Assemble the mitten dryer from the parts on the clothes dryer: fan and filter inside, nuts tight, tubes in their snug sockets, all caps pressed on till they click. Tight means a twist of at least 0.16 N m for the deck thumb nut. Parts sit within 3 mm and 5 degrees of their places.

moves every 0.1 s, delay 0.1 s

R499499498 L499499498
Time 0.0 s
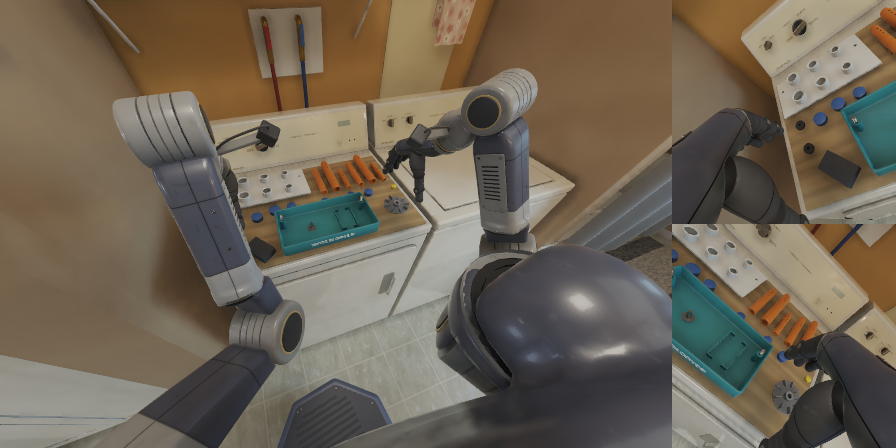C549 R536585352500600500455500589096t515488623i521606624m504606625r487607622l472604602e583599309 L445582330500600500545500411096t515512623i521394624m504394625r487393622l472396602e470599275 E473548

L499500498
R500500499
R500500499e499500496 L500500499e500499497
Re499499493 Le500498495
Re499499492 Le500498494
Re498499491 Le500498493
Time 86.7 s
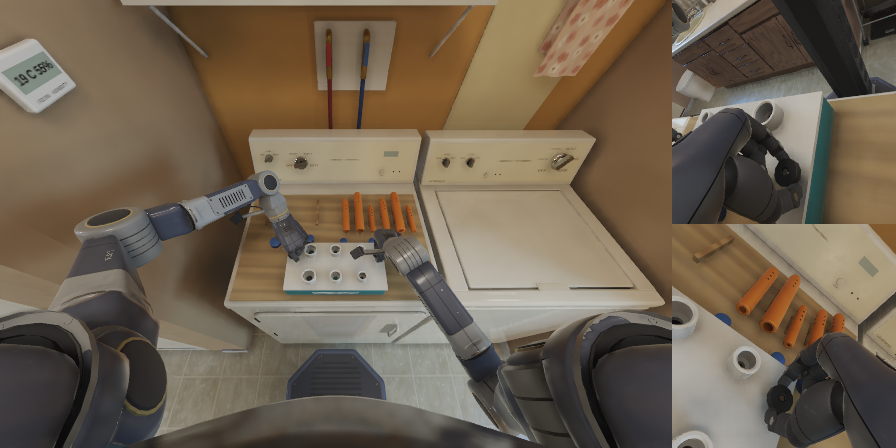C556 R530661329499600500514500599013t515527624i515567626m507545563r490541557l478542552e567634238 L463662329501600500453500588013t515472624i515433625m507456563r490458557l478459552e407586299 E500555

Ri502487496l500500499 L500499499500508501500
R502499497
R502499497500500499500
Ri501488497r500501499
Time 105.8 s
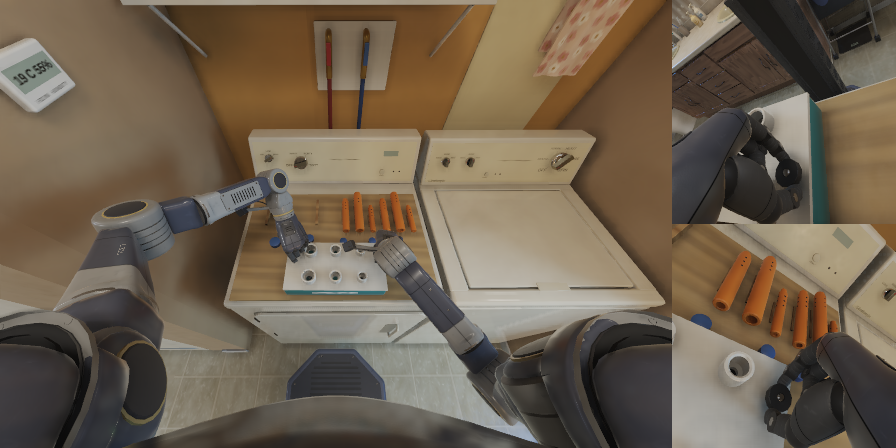C556 R530662328500600500521500598014t516527624i516567625m506545563r490543556l478542551e575631244 L463662329501600500459500591013t514473624i515433625m506455563r490458556l478458551e408587300 E500555

R501500498500493500500t500502500i500498500 L499500499500494501500t500498500i500502500
R501500499500479500500t500499500i500501500 L499500499501480500500t500501500i500499500e485501490
R500500499500465500500t500498500i501502500 L499501499501466500500t501502500i500498500
R500500498500456500500t500497500i501503500 L500501499500459500500t501503500i500498500
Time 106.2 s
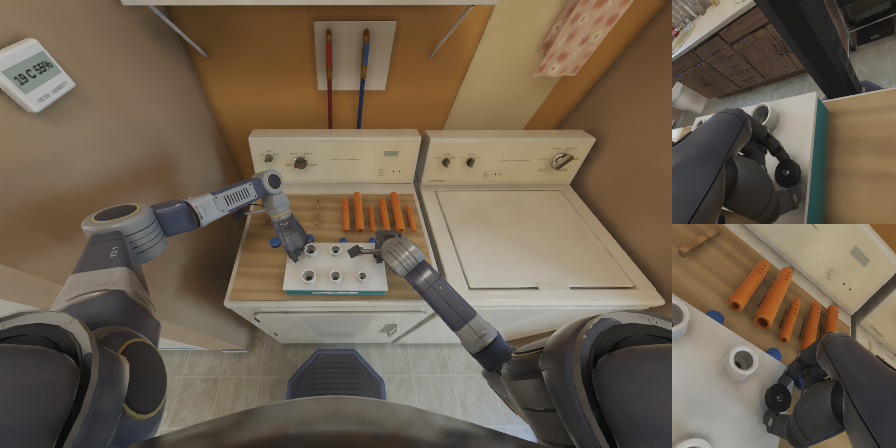C556 R530662329500600500491500600016t516525624i516568625m506545563r490543556l478542551e587626246 L462662329500600500436500577016t514474624i515431625m506455563r490458556l478458551e402588296 E500555

R500500498500452501500i500502500 L501501500500456500500e470510468
R500500498499453501500 L501501501501456500500i500498500
R500500499499457501500 L501501500501459500500e475505468
R500499500500459501500 L500501500501461499500
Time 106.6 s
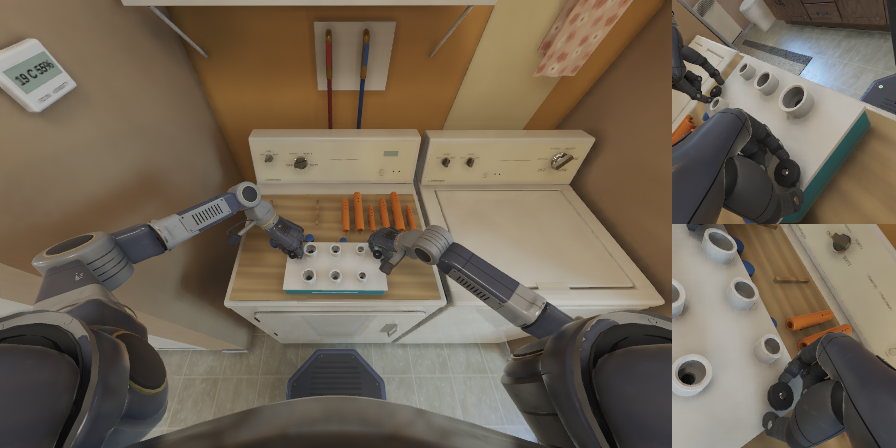C556 R530662328501600500430501571020t516523624i516571625m506545563r490543556l478542551e607605259 L462662329499600500403499524018t514476624i516431625m506455563r490458556l478458551e390591283 E500555

R501499500500460501500e510466532 L500501500501462499500i499498500e481500473
R500499500500460501500 L500501499501462500500
R499499500500461501500i501499500 L499501499500463500500
R499499500500461501500 L500501500500464500500e493506480
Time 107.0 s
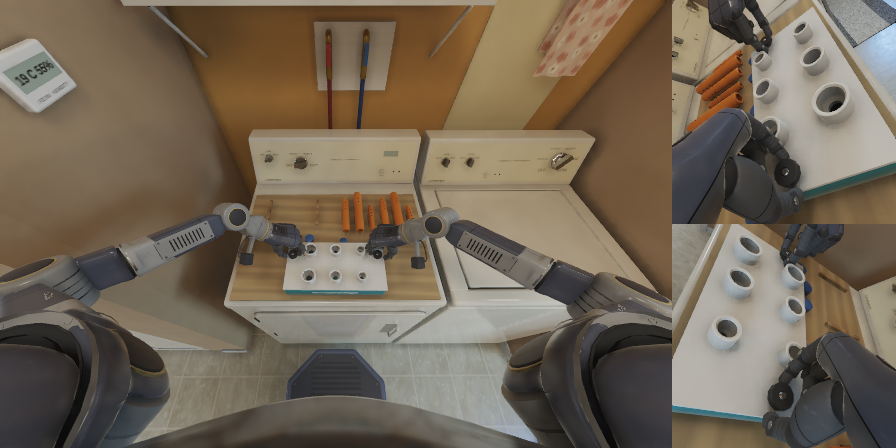C556 R531662329501600500402501519020t516523624i516571625m506545563r490543556l478542551e608595272 L462663329499600500405499469018t514476624i515430625m506455563r490458556l478458551e383590273 E500555

R500499500500461501500i500499500m500499502r500499502l500499501 L500501501501464500500e498518477
R500499500500461501500t499500500i499500500m500499506r501497503l501498503 L501501500501463500500i499498500
R499500500500461500500i499501500r500498506l501498505 L500501499500463500500
R499500499500459500500m500500506r500499505e474490535 L500501500500461500500i499498501
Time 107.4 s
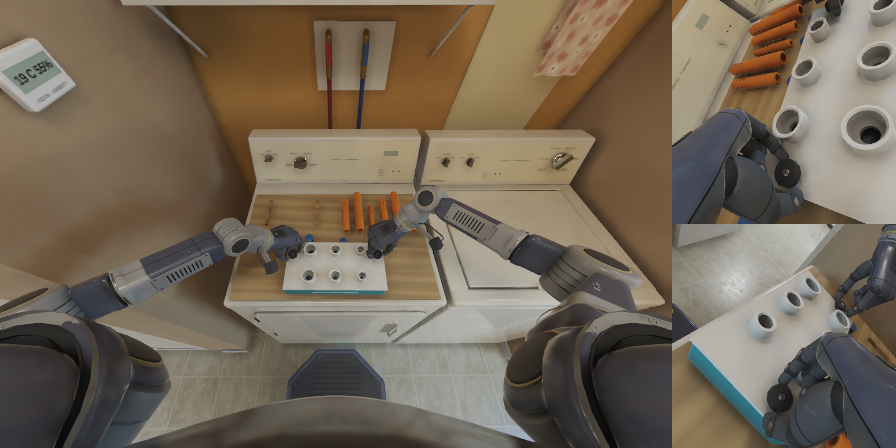C556 R530662328500600500408500460019t515523624i516570625m506544568r490540560l479540554e600594285 L462662329499600500435499424020t512477624i515429625m506455563r490458556l478458551e384601261 E500555

R500500499500456500500t500499500m500500505 L501501499500458500500
R501499499500463500500t500504500i500495500m500500505r500500504l500500504 L500500500501464500500t503495500i500502501m500501511r500502510l501502508
R500499499500478500500 L499500500501477501500i500504500
Rt500504500i500495500 Li500505500
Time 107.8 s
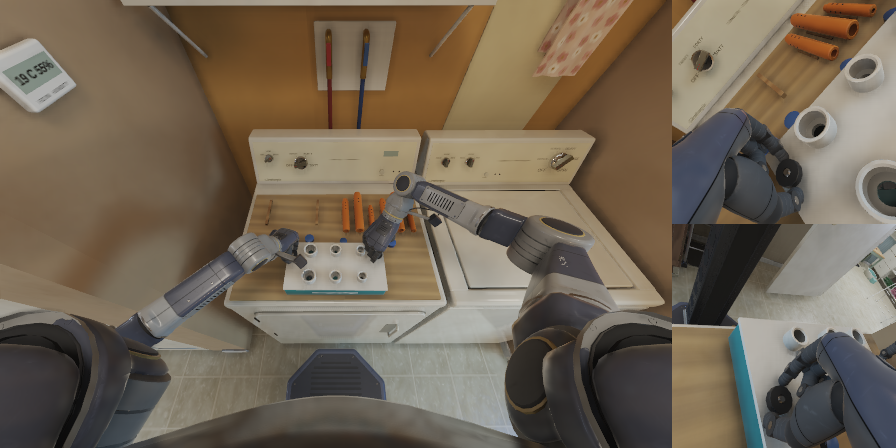C556 R530662328499600499440499420016t515525624i516568626m506544574r490540565l478539559e590591296 L462662329500600500478500402015t515474624i515431625m506457571r490460564l479461558e397618251 E500555

R500500499500502499500t500502499i500498499e500497501 L500500499500501500500t501498500i501503500r500500502
R500500499500516499500t500506498i500494498m500500498r500500499l501500499e511500492 L500501499500515500500t501494499i501506499m500500499r500500498l500500499
R500500499500533500500t500510498i501490497m500500497r500500497l501500497 L501501498499531500500t501489497i502510497m500500497r500500497l500500497
R500500499501542500500m500500497e529511468 L502501497499539500500r500500497
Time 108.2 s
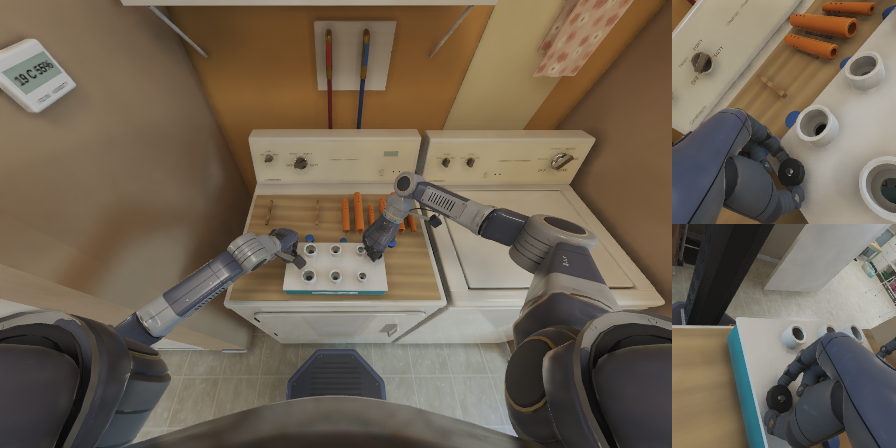C556 R531662328500600499423500437014t515526624i515566625m506544572r490540564l479539558e595592291 L462662329499600500457500410013t516473624i515433625m506456572r490460564l479461558e391611255 E500555

R500499500501541500500t501507499i501494499m500500497r500500497l501500497 L502501498499538499500t500489497i502511497m500500497r500500497l501500497
R501500499500539500500t501503499i500497499m500500497r500500497 L502501497499536499500t500490498m500500497r500500497
R501500499500538501500m500500497l500500498e519505470 L502501497499535499500t500491498m500500497r500500497l501499498e492461531
R500500499500537500500i500496499m500500497r500501498l500501498 L501501498499534500500m500500497r500500497l500500498
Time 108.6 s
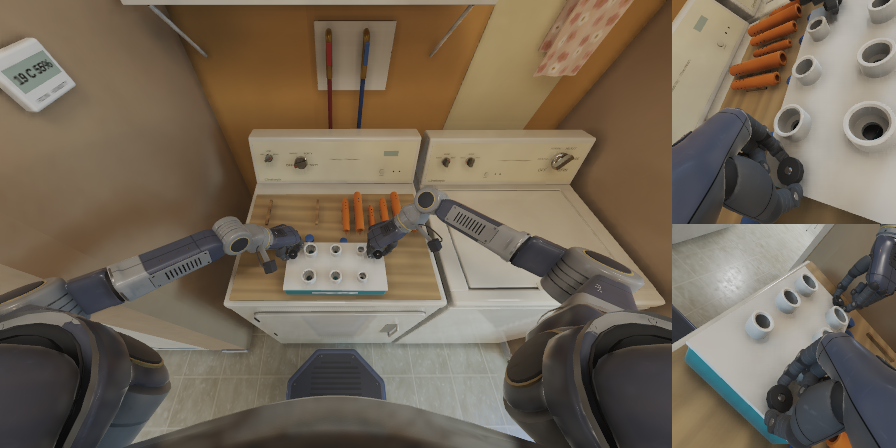C556 R530662328500600499400500492014t515526624i516567625m507544569r490540561l479539555e605595277 L462662329499600500416499446012t515472624i515433625m507456568r490460561l479460555e382590269 E500555

R501500499500536500500 L501501498500534500500m500500497l500500498
R501500499501537500500t500503500e509509472 L501501497500536499500m500500497r500499497l500500498
R501500499500539500500i500495499r500501499e503517471 L501501497499537499500
R500500499500540500500t500505499i500492498m500500499 L500501497499538500500m500499498l500499499
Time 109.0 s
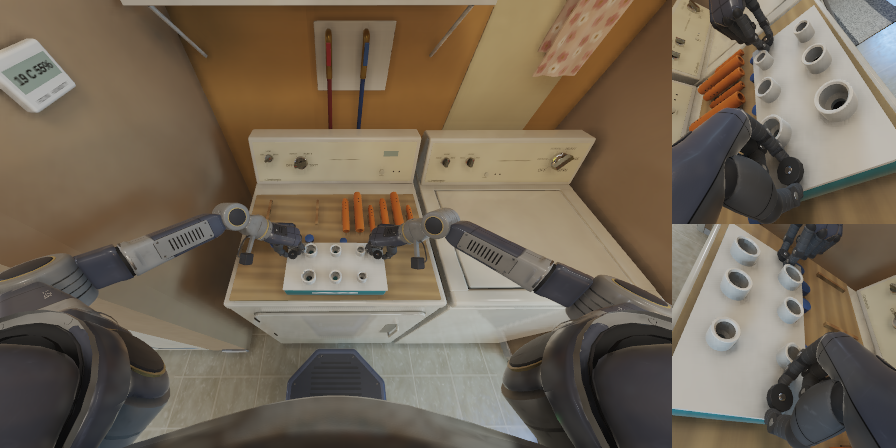C556 R530662328500600500412500547014t515527624i515568625m507544567r490541559l479540554e609599265 L462663329500600501400500496012t515472624i515433625m507456565r490459557l479460552e386590277 E500555

R500500499500540499500t500503500i500493499e487533470 L500501497499538500500
R501500499500541499500i501494499 L500501497499539500500m500499498r500499499l500499499
R501500499500545499500t501504499i501493499 L499501497500541501500e527493534
R501500499501548499500t501506498i501491498m500501499r500501499l500501499 L499501497500544501500
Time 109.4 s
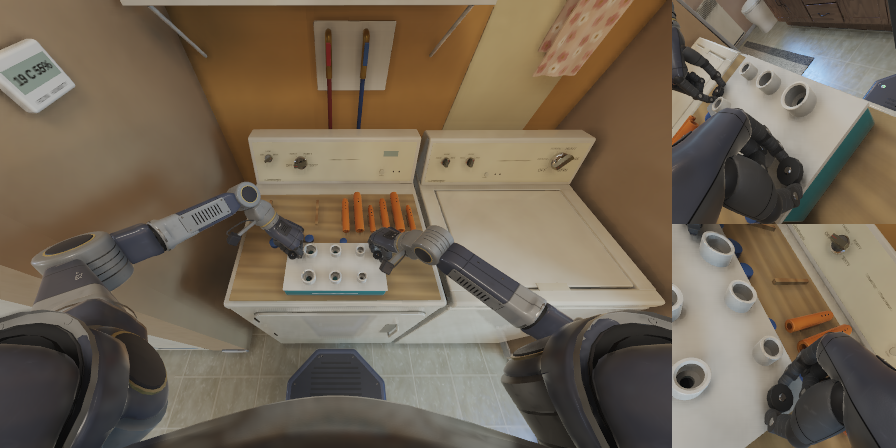C556 R530662328499600499457500590014t515527624i515568625m507544566r490542559l479540554e599616250 L462663329501600501415500552013t515471624i515432625m507455562r490459556l478459551e395589289 E500555

R501500500501548499500t501507498m500501498r500501498l500501498 L499501497500545501500r499498499
R501500500500546499500t501508498i501489497 L498501497500543501500e535491530
R501500499500532499500t500507499i501491498m500500498r499501498 L498501498500529501500
Rt500504499i501495499m500500499 L498501498500512501500
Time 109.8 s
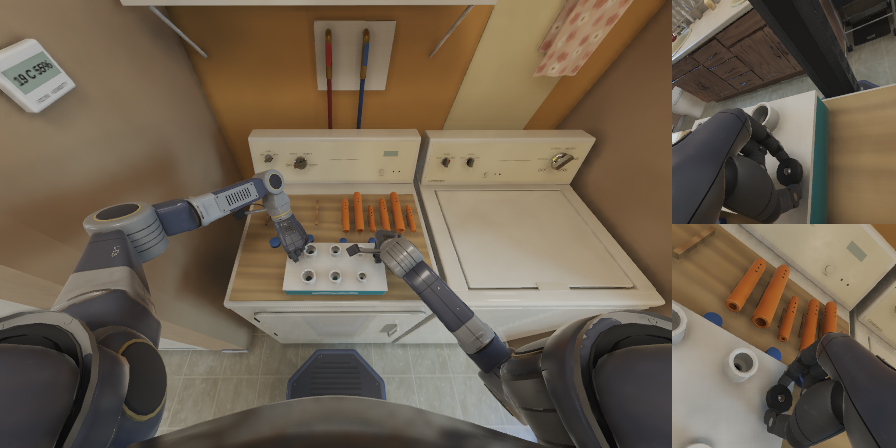C556 R530662328499600500519500598014t516526624i515566625m507545564r490543557l479541552e576631244 L463663329501600500457500590013t514472624i515433625m507455562r490457556l478459551e408586300 E500555

R501499498500502498500t500505499i501494499 L498501498500503501500
Rt500507498i501493498
R501500498t500508498i501491498
Rt500509498i501490497
